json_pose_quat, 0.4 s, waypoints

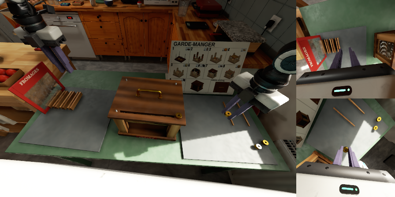R 402 -300 151, 0 0 -100, -86 -52 0, 21. L 506 411 239, 0 0 -100, -1 -100 0, 27. Base. Head 6 53. Camera 144 7 550, 60 6 -80, 10 -99 0
{"right": {"position": [0.402, -0.300, 0.151], "rotation": [0.002, -0.871, 0.491, -0.002], "gripper": 0.021}, "left": {"position": [0.506, 0.411, 0.239], "rotation": [0.001, 1.000, -0.004, 0.002], "gripper": 0.027}, "base": [0.000, 0.000, 0.000], "head": [0.100, 0.919]}

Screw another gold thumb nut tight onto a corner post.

{"right": {"position": [0.428, -0.244, 0.196], "rotation": [0.006, -0.962, 0.275, -0.003], "gripper": 0.015}, "left": {"gripper": 0.028}, "head": [0.099, 0.919]}
